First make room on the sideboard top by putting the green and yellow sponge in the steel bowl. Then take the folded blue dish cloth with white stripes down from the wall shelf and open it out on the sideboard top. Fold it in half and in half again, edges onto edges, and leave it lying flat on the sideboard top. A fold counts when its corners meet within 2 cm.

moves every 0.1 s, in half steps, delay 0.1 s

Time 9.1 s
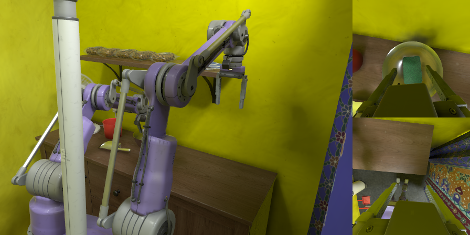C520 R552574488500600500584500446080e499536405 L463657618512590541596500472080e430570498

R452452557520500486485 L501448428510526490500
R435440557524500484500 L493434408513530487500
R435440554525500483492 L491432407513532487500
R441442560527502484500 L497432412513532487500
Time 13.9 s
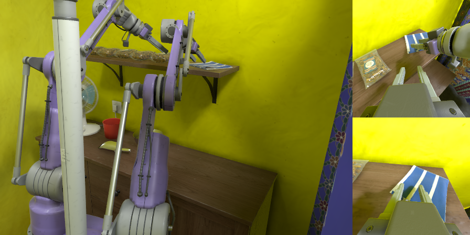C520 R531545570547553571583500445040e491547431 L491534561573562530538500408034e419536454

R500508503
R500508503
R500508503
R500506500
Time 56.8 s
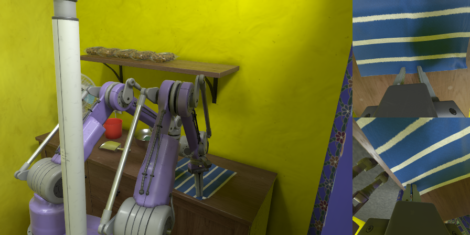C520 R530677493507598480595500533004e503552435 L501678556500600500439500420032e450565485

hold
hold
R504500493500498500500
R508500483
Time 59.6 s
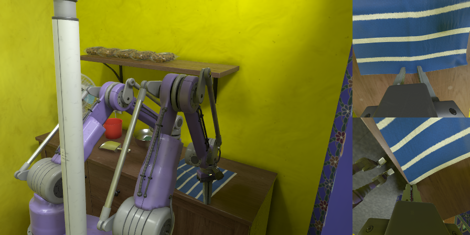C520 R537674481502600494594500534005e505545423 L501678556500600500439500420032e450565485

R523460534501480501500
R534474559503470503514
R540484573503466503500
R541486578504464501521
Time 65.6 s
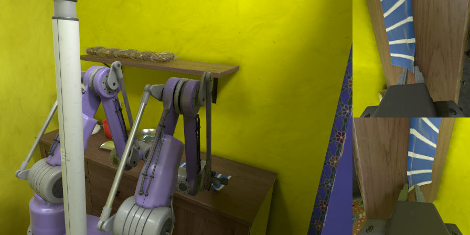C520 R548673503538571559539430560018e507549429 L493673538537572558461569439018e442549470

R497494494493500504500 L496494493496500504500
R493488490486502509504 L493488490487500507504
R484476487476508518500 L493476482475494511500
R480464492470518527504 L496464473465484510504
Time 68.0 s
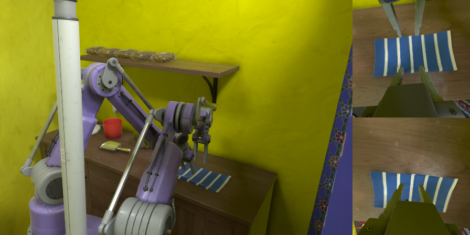C520 R535665546500600500584500446041e506573452 L520665523524589539584501446041e445544458

hold
R506538506 L506536506499502499500
R510574510501502499500 L509568511
R510566510 L507560510499502499500
R504534504 L503532503
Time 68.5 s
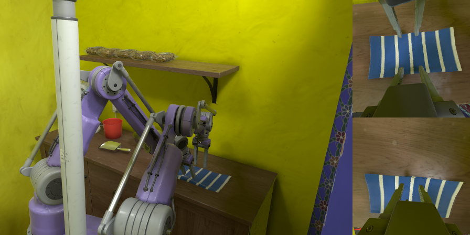C520 R536675548500600500584500445041e508579455 L521674525525589538584500445041e451550463

R499514499 L499512499501500499497
R497506497500500500490 L499504499500500500490
R500506500499500501490 L501506501499500501490
R500506500499500501490 L504504504499500501490
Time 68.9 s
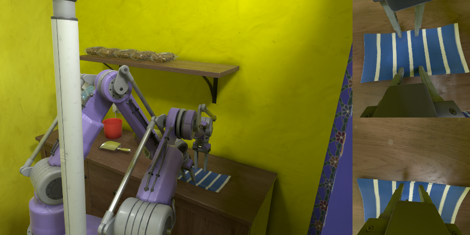C520 R536677548500600501584500445039e508580455 L521677525526589538583500445031e452551464

R499506499499500499490 L504504504500500500490
R499506499499500499490 L503504506500500500490
R499506499499500501490 L503504506500500500490
R501506499499500501490 L504504507500500500492
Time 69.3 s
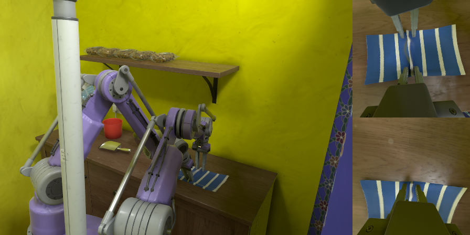C520 R536677547501600500584500445021e508579455 L521677525525589538583500445012e452551464

R501506499500500500490 L504504504500500500494
R500506500500500500494
R500506500500500500494
R501506501
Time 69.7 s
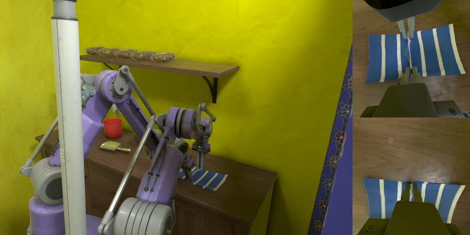C520 R535677547500600501584500445008e508579455 L521677525526589538583500445008e452551464

hold
hold
hold
hold
R501502501
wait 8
R501502501500500500532
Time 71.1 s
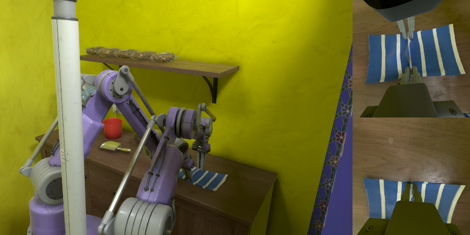C520 R536677547500600500584500445008e508579455 L521677525525589538583500445008e452551464

hold
hold
hold
hold
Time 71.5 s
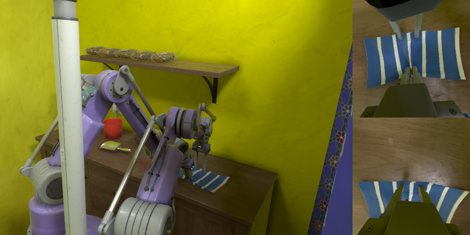C520 R536677547500600501584500445039e508579455 L521677525525589538583500445008e452551464

hold
R501498501
R503494506
R504492504
R506494500
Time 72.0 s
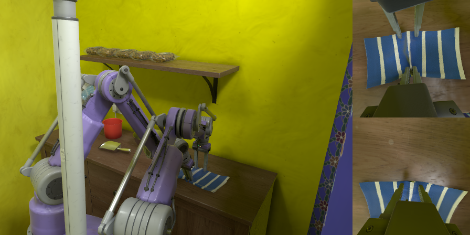C520 R536676548500600500584500445040e508579455 L521677525525589538583500445008e452551464

R504502499
R503512500
R501516501
hold
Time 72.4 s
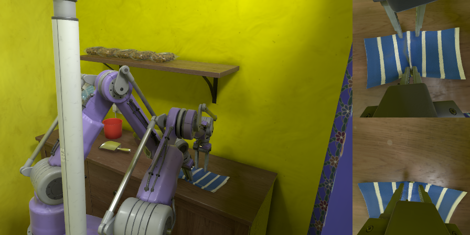C520 R537677548500600500584500445040e508579455 L521676525525589538583500445008e452551464

R500506500500500500490
R500506500499500501490
R499506499497500500490
R499506499499500499490
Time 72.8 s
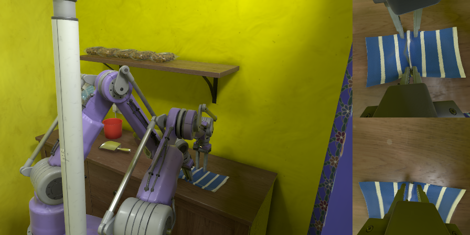C520 R537677547500600500584500445030e508580455 L521677525526589538583500445008e452551464

R499506499500500500490
R500506497500500500490
R500506497500500500490
R500506500499500501492
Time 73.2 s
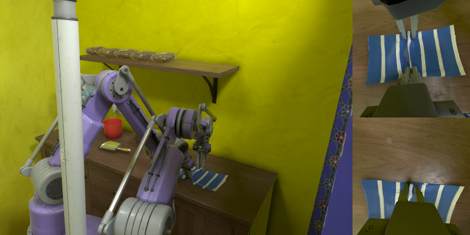C520 R536677547501600500584500445011e508578455 L521677525526589538583500445008e452551464

R500506500499500501495
hold
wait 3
R501502501
hold
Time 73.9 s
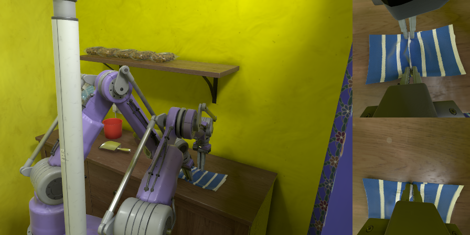C520 R536677547500600500584500445008e508579455 L521677525526589538583500445008e452551464

hold
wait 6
R500500500500500500533
hold
R501502501
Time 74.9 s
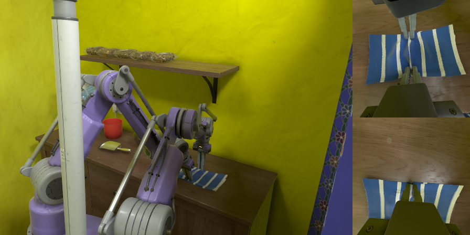C520 R536677547500600500584500445021e508579455 L521677525525589538583500445008e452551464

hold
hold
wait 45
R500498503
R503494506
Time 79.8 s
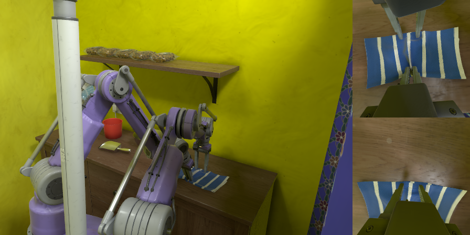C520 R536677547500600500584500445041e508579455 L521677525525589538583500445008e452551464

R500494508
R494496509
R492502506
R494512503
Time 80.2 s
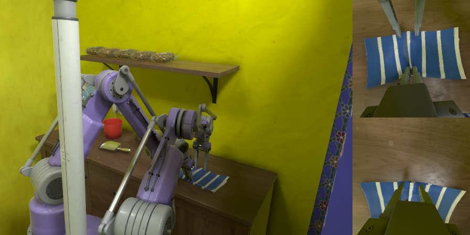C520 R536676548500600500584500445041e508580455 L521677525525589538583500445008e452551464

R499516501
hold
R500506500500500500490
R500506500500500500490
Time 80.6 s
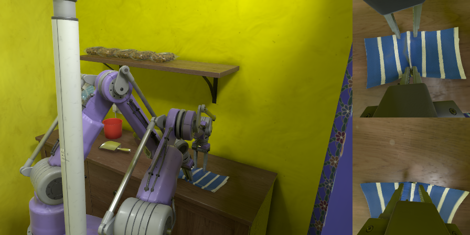C520 R535677548500600500584500445041e508580456 L521677525526589538583500445008e452551464

R499506499500500500490
R499506499500500500490
R499506499500500500490
R499506499500500500490
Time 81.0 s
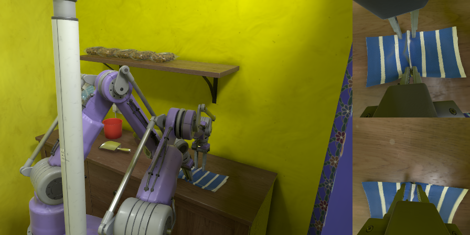C520 R535677548500600500583500445031e507579455 L521677525526589538583500445008e452551464

R499506499499498501490
R500506500499498501490
R500506500500500500491
R501506501500500500494
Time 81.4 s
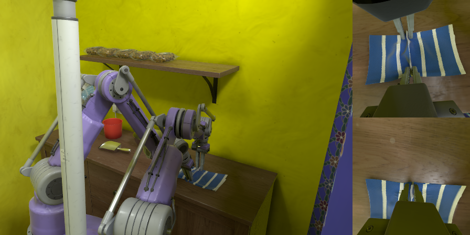C520 R535677548500600500584500446011e507579455 L521677525526589538583500445008e452551464

R500506503500500500495
hold
hold
R504462504509512511500 L497464511509512511500
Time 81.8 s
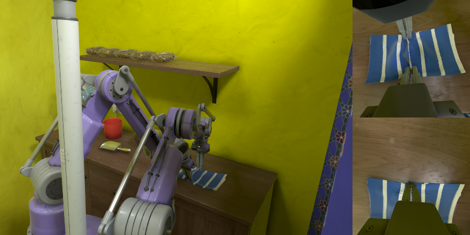C520 R535677547500600500584500445004e507579455 L521677525526589538583500445008e452551464

R510418504517524523500 L494422520517524523500
R514398503523530528500 L494400523521528527500
R514400506524530530500 L494402525523530528500
R518412510524534524500 L496414533524534524500
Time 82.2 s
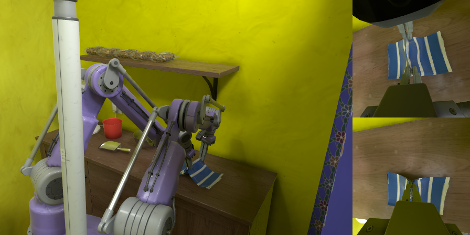C520 R537657549483597517569524431004e511567446 L520657530517587547568524431008e444544457

R521428513524540518500 L499428541524538518500
R520438514524542515500 L500438545526542514500
R521442515523542514500 L503444545526542514500
R523450517523542514500 L506448545524542513500
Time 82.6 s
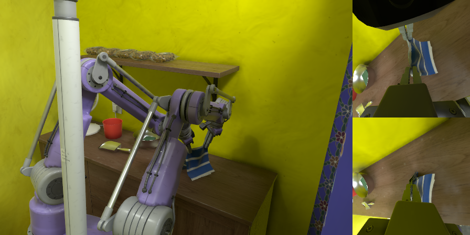C520 R542643552480590540541544420004e512558437 L520643540522580556541545420008e438540454

R518458518523542514500 L504456547523542511500
R513470521521536510500 L499470547521536510500
R509484514517526506500 L496486538517526506500
R511508474511514503500 L506510489511514503500
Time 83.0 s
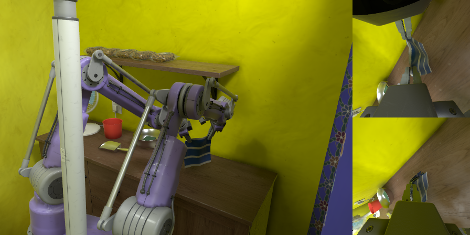C520 R545636556486581557515559421004e510553432 L520636549532573560515559420007e435539454

R517530429507504501500 L517530435507504501500
R519542409507500501500 L519542409507500501500
R519548409507500501500 L518548411507500501500
R517556418 L517556418
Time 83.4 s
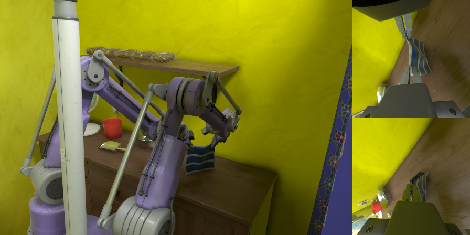C520 R549644538487577562513564424004e510547424 L524644533533570564513564424007e438539452

R517564424 L517562424501500501500
R518568425 L517568426
R517570426500500500500 L517570426
R514568429 L515568428
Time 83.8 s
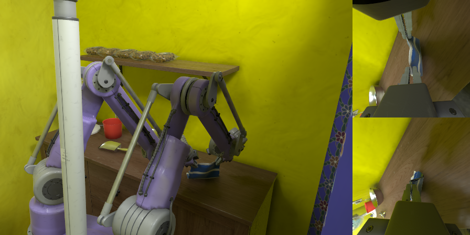C520 R553659522487576563513564425004e515548423 L528659516533569565513565425007e449544452

R515562433 L514562432
R514554438 L514556438
R511546446 L513548445
R507528467 L507528467
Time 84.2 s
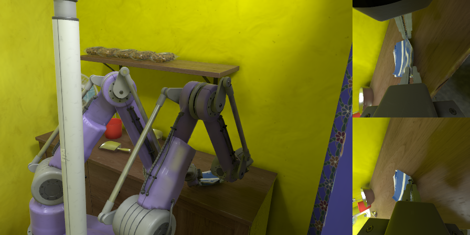C520 R556671508487576563513565425004e521552423 L531671502533569565513564425008e461552450

L501508490
hold
hold
hold
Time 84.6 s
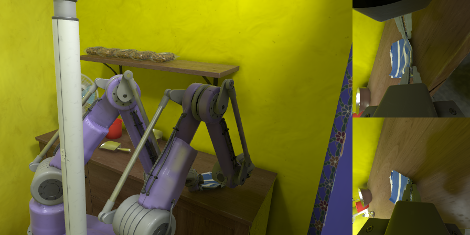C520 R556672507487577563513564424004e522552423 L531672501533569564513564424008e462552449

hold
R500500500
L501500501
hold
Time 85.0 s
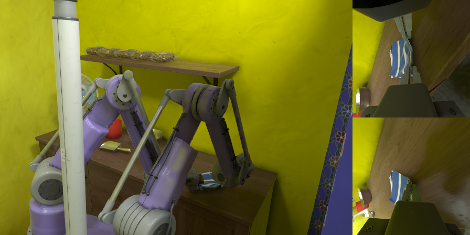C520 R556672507487577563513564424004e521552423 L531672501532569564513564424008e462552450

hold
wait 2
R500500500500500500509 L501500499500500500505
R500502497 L501502496
R500504494500500500515 L500504494500500500512
